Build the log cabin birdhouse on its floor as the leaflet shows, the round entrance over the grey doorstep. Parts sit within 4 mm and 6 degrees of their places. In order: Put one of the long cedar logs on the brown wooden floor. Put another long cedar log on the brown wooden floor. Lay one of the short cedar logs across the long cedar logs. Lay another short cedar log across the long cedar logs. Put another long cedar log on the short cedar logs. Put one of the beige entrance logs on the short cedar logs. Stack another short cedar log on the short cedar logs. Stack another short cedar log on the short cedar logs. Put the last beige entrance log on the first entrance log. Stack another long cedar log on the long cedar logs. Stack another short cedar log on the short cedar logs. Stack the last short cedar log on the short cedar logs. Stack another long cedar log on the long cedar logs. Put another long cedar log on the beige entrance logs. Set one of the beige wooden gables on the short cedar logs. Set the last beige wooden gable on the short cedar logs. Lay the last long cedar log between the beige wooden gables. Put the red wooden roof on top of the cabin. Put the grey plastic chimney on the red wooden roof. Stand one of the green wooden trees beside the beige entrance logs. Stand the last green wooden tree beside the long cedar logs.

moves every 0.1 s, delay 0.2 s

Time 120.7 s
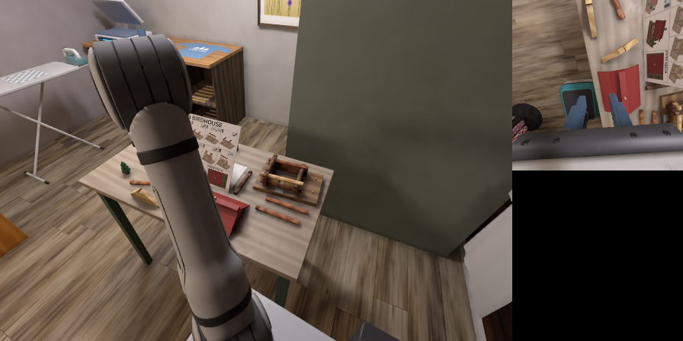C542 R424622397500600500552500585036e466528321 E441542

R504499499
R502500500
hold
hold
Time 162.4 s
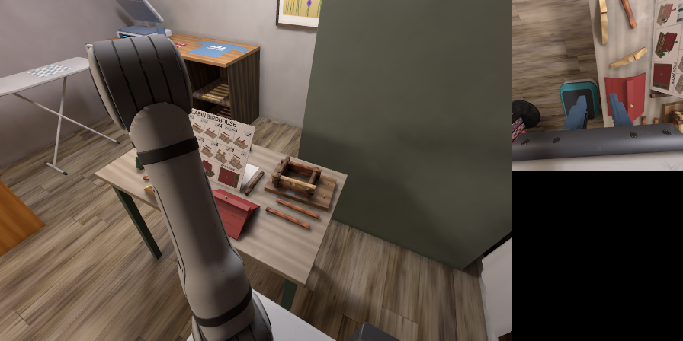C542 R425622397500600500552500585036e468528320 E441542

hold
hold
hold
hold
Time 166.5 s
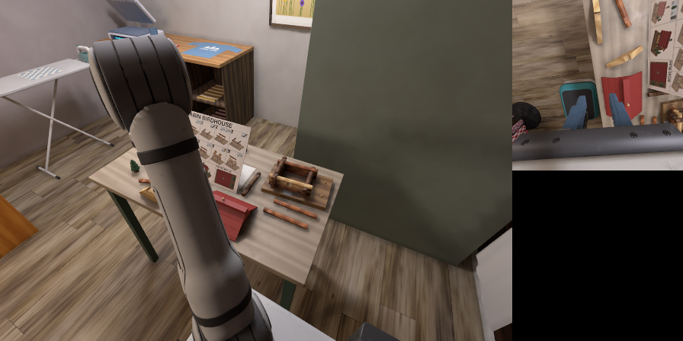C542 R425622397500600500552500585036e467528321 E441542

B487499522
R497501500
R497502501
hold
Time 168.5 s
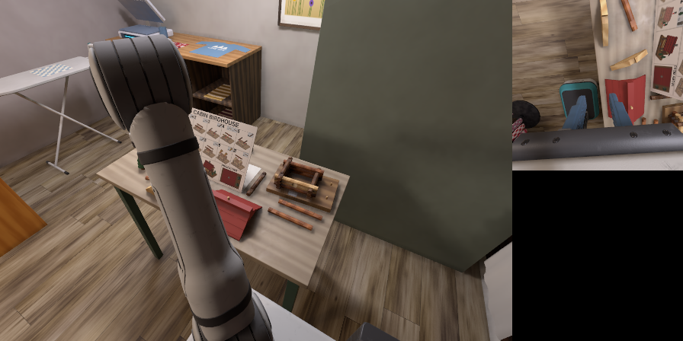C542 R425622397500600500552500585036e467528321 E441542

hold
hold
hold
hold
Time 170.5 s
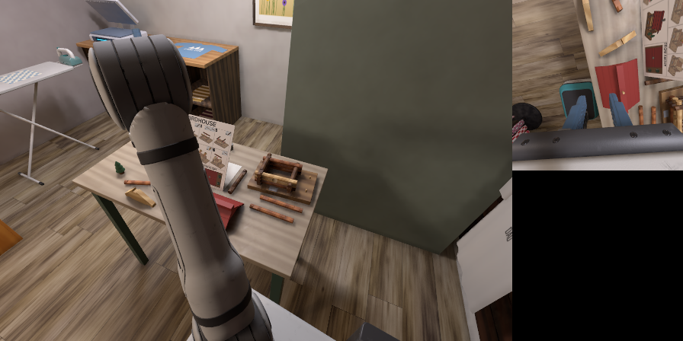C542 R424622397500600500552500585036e466528321 E441542

B507500510
B517500524
R498501501 B523501538
R496501500 B521501542
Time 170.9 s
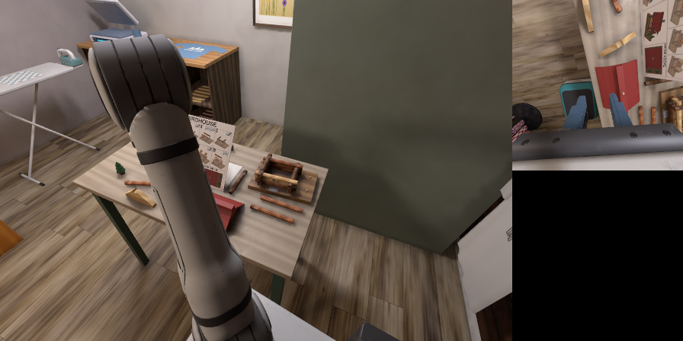C542 R424622397499600501552500585036e466528322 E441542

B512501534
hold
R503499499
R502500500
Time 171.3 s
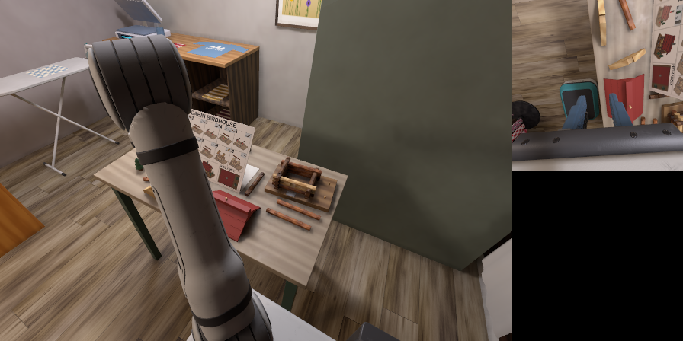C542 R424622397500600500552500585036e467528321 E441542

hold
hold
hold
B498500500
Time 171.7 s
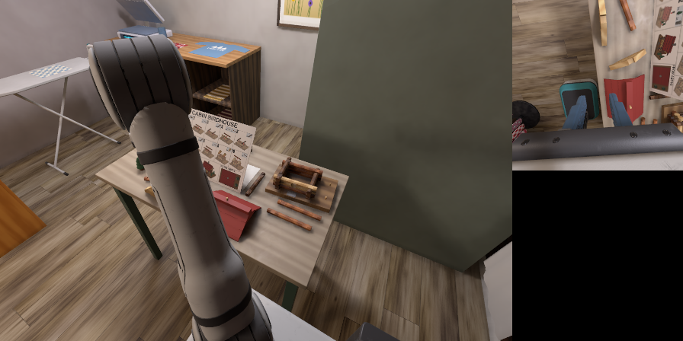C542 R424622397500600500552500585036e466528321 E441542

B490500502
B480500504
B476500506
B481500507
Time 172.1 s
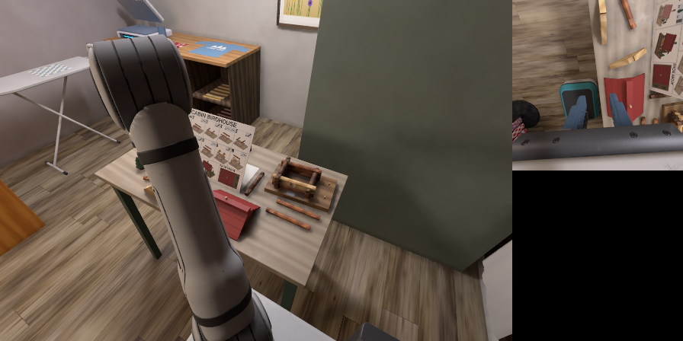C542 R425623397500600500552500585036e466528322 E441542

hold
hold
hold
hold
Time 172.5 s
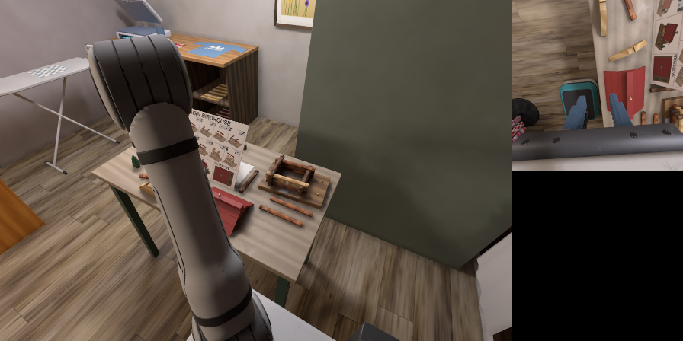C542 R424622397499600501552500585036e466528322 E441542

hold
hold
hold
hold
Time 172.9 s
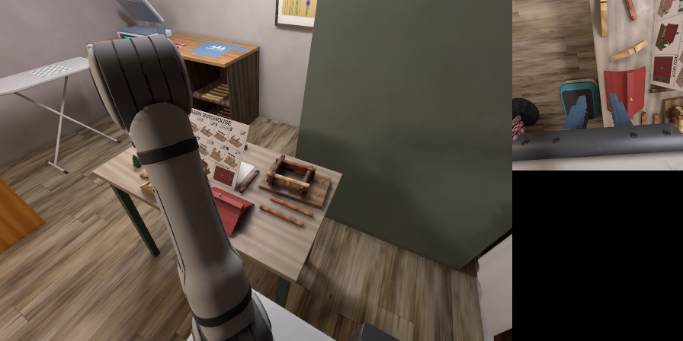C542 R424622397500600501552500585036e466528322 E441542

hold
B502500500
B509500498
B518500496
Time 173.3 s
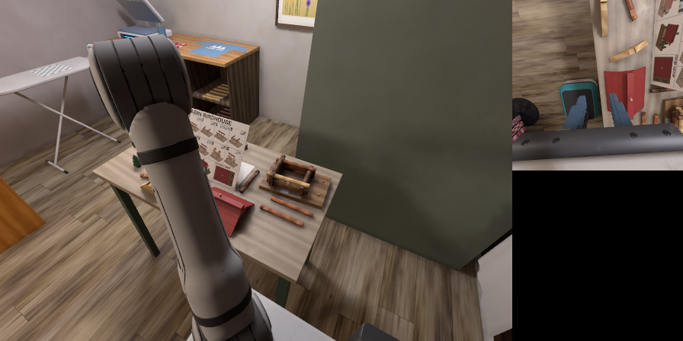C542 R424622397500600500552500585036e466528322 E441542

B523500494
B520500493
hold
hold
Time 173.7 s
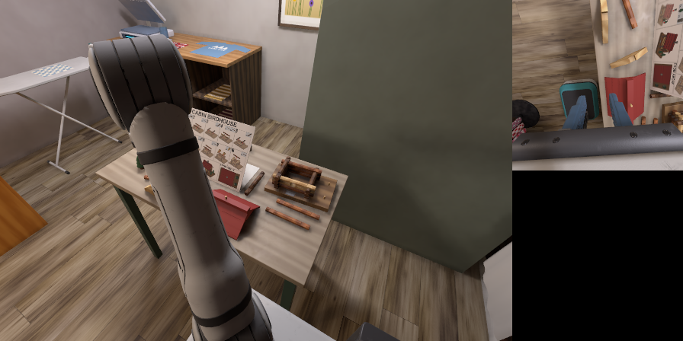C542 R424623397500600500552500585036e468528321 E441542

hold
hold
hold
hold
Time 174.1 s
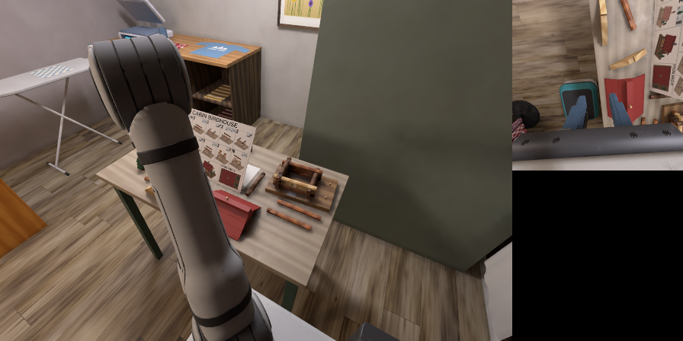C542 R424622397500600501552500585036e466528322 E441542

hold
hold
hold
B499500500
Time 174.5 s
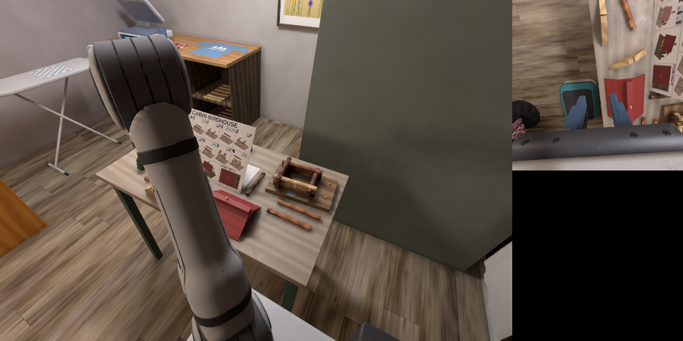C542 R424622397500600500552500585036e466528322 E441542

B493500501
B483500504
B476500506
B479500507
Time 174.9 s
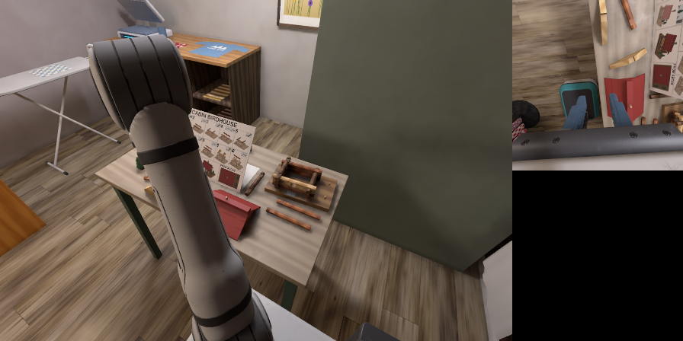C542 R425623397500600500552500585036e466528322 E441542

B489500507
hold
hold
hold
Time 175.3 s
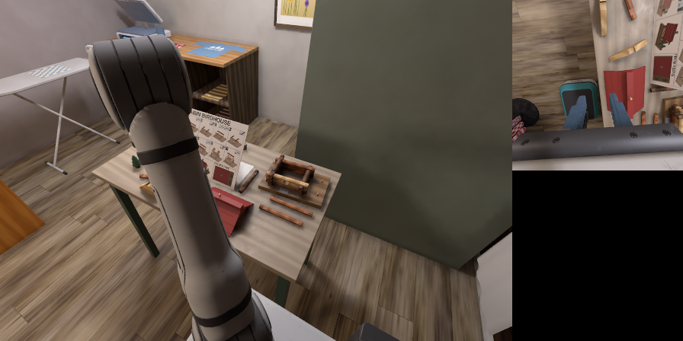C542 R424622397499600501552500585036e466528322 E441542

hold
hold
hold
hold
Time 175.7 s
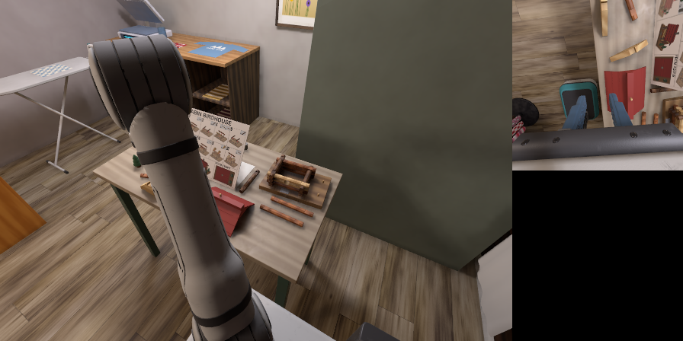C542 R424622397500600501552500585036e466528322 E441542

hold
hold
hold
B503500499
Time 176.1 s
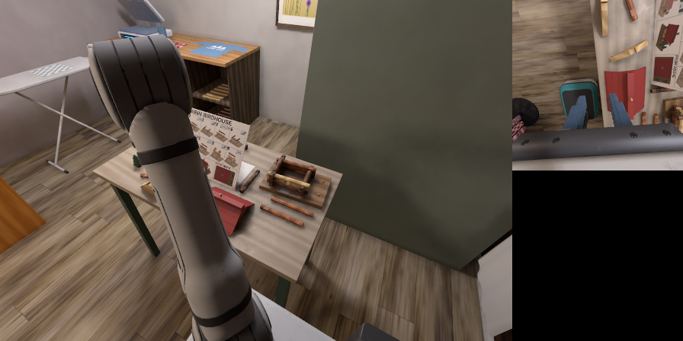C542 R424622397500600500552500585036e466528322 E441542

B511500496
B520500492
B523500488
B518500486
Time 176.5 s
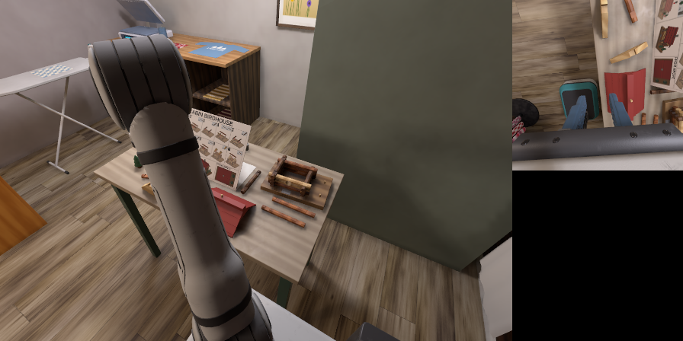C542 R424622397499600501552500585036e466528321 E441542

hold
hold
hold
hold
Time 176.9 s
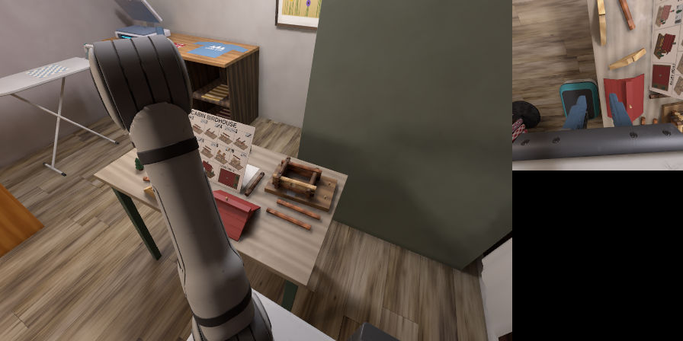C542 R424622397500600500552500585036e466528321 E441542

B500500500
B495500502
B485500506
B477500511
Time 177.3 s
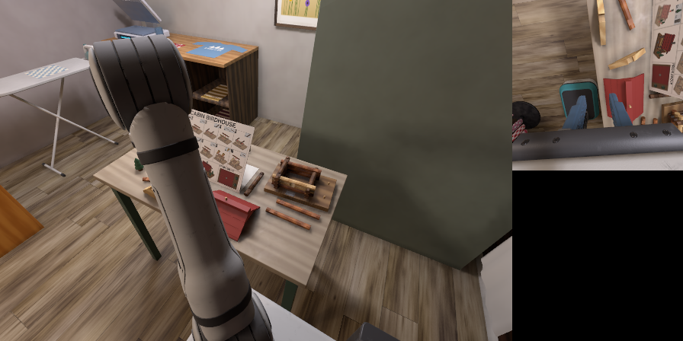C542 R424622397500600500552500585036e466528321 E441542

B477500514
B486500513
hold
hold
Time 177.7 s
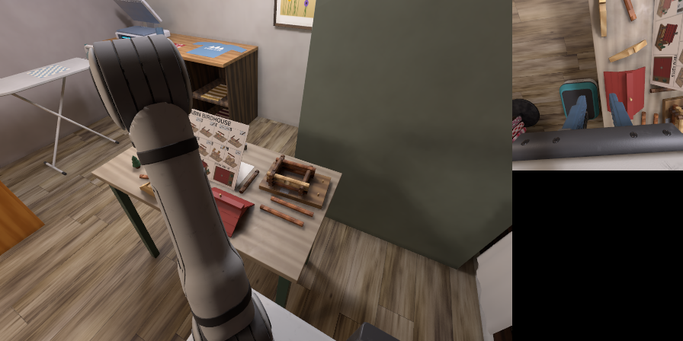C542 R424622397499600501552500585036e465528323 E441542

hold
hold
hold
hold
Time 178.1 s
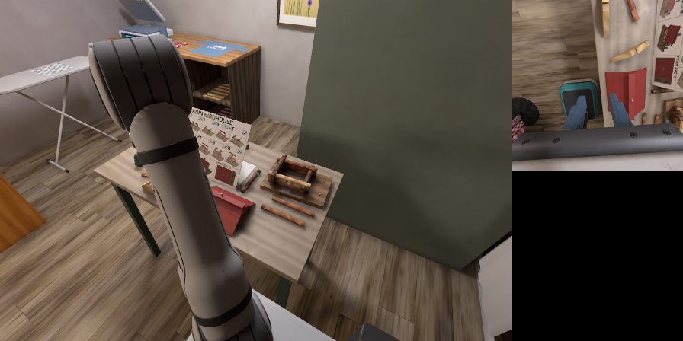C542 R424622397500600500552500585036e466528321 E441542

hold
hold
B500500500
B504500498
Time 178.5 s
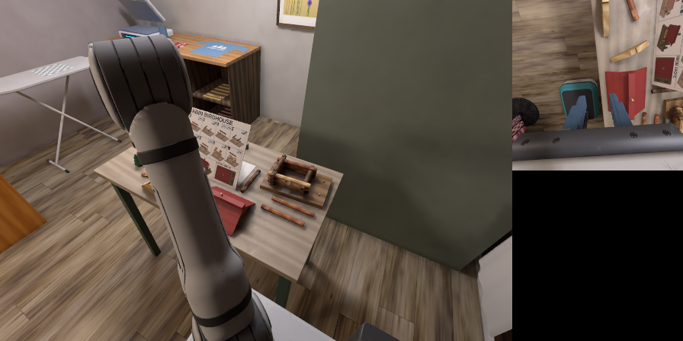C542 R424622397500600500552500585036e466528321 E441542

B513500495
B521500491
B522500487
B516500487
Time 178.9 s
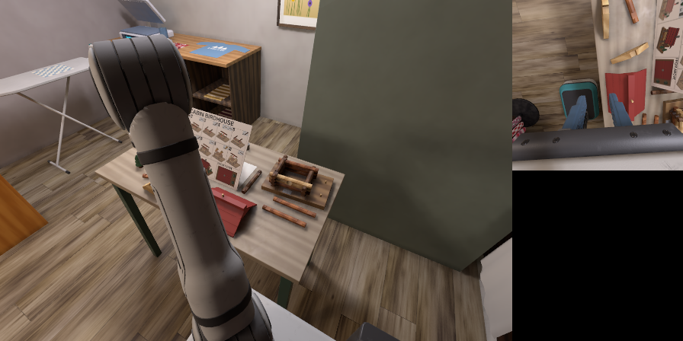C542 R424622397499600501552500585036e466528321 E441542

hold
hold
hold
hold
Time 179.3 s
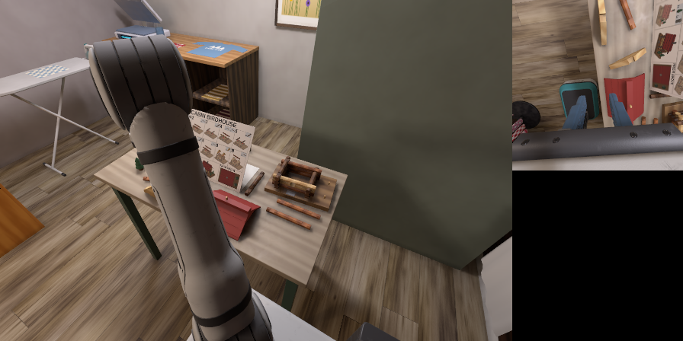C542 R424622397500600500552500585036e466528322 E441542

B499500499
B493500491
B483500477
B476501463
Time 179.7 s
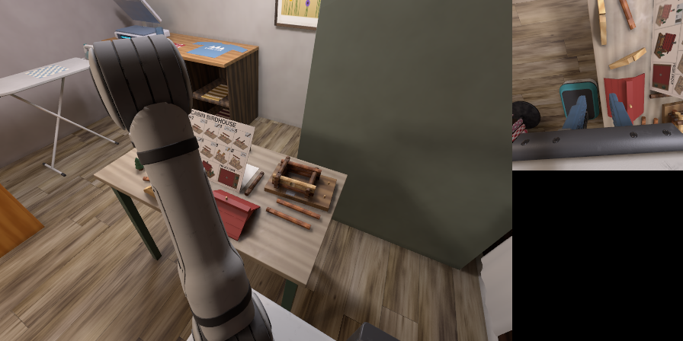C542 R424622397500600500552500585036e466528321 E441542

R504498499 B478500459
B488499468
hold
hold
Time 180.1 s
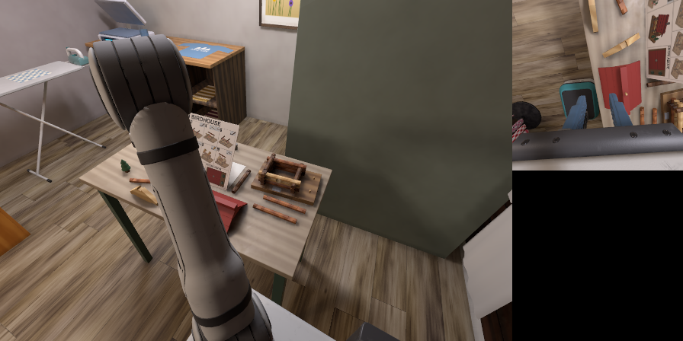C542 R424622397499600501552500585036e464528322 E441542

R498500498
hold
hold
hold
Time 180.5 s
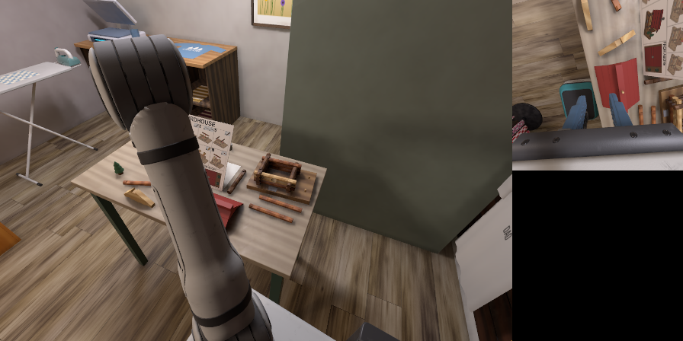C542 R424622397500600501552500585036e466528322 E441542

hold
hold
hold
hold
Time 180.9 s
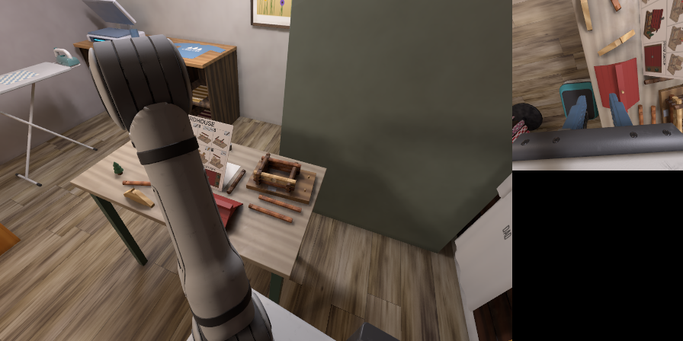C542 R424622397500600500552500585036e466528322 E441542

B503500504
B511500515
B520501530
B523501541
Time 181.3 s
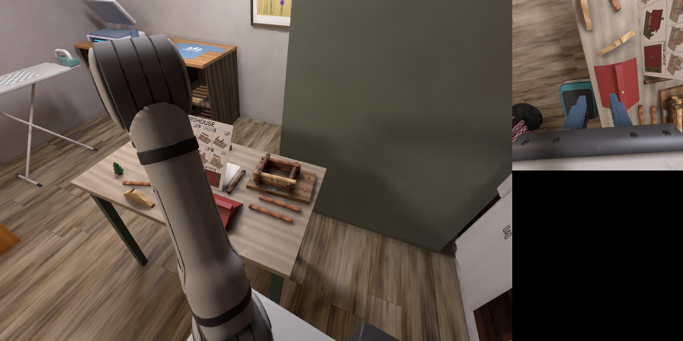C542 R424622397499600501552500585036e466528322 E441542

R497501499 B518501540
R501499499
hold
R503499500
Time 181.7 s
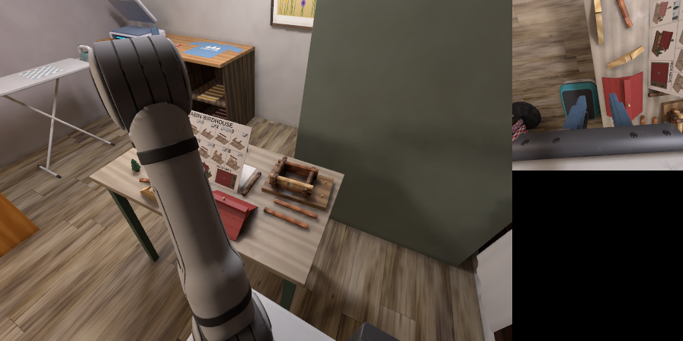C542 R424623397500600500552500585036e467528321 E441542

hold
hold
hold
B500500500
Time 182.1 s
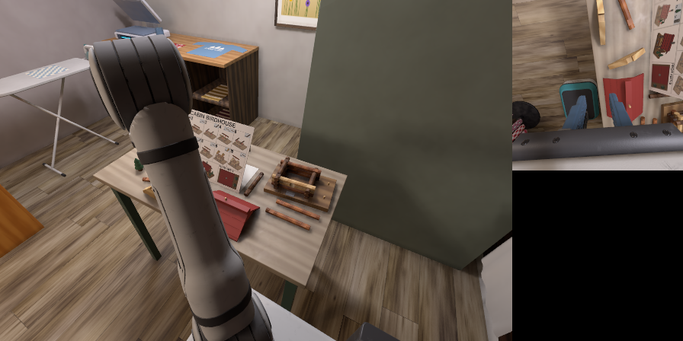C542 R424622397500600500552500585036e466528321 E441542

B495500501
B485500503
B477500505
B477500507
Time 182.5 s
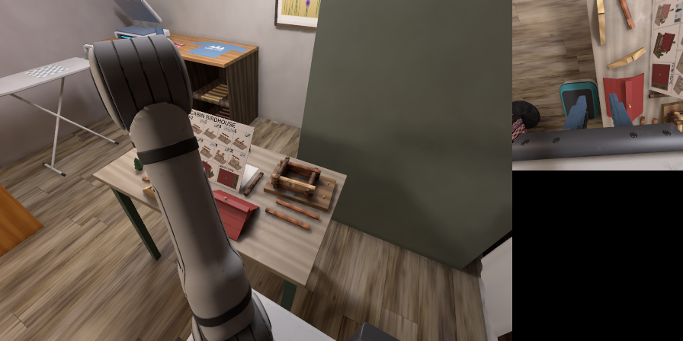C542 R425623397500600500552500585036e466528321 E441542

B486500507
hold
hold
hold
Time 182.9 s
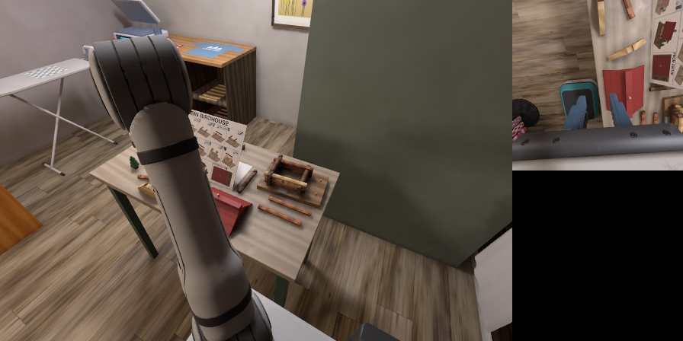C542 R424622397499600501552500585036e465528322 E441542

hold
hold
hold
hold
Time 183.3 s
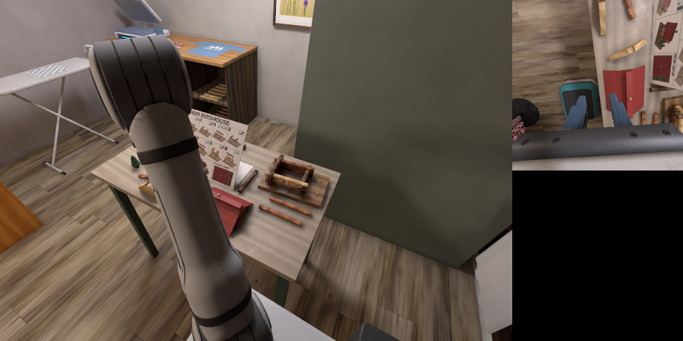C542 R424622397500600501552500585036e466528322 E441542

hold
hold
hold
B502500500
